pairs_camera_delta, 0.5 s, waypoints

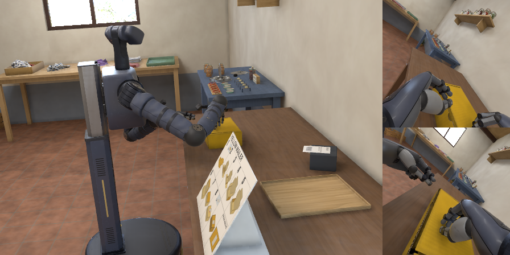R 123 -8 2071, 5 85 53, -8 -52 85, 3, tips 16 37 125, 21 56 126, 4 56 126, -12 56 122, -28 59 110. L 6 -54 2135, 99 13 8, 4 31 -95, 3, tips 15 -38 125, 23 -56 126, 6 -56 126, -10 -40 66, -21 -39 59. Base. Camera 1517, -6 -95 -31

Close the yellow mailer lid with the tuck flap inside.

R: position x=-1 y=+6 z=+2 rotation rx=+0.0 ry=-0.4 rz=-0.1 grip=+2 thumb thumb_x=+0 thumb_y=-1 thumb_z=+0 index index_x=-1 index_y=+1 index_z=+0 middle middle_x=+0 middle_y=+1 middle_z=+0 ring ring_x=+0 ring_y=+1 ring_z=+0 little little_x=+0 little_y=+1 little_z=+0 | L: position x=-2 y=-1 z=-2 rotation rx=+0.0 ry=+0.0 rz=-0.1 grip=+1 thumb thumb_x=+0 thumb_y=+0 thumb_z=+0 index index_x=+0 index_y=+0 index_z=+0 middle middle_x=+0 middle_y=+0 middle_z=+0 ring ring_x=+0 ring_y=+0 ring_z=-1 little little_x=+0 little_y=+0 little_z=+0 | base forward=+0 left=+0 turn_left=+0.1
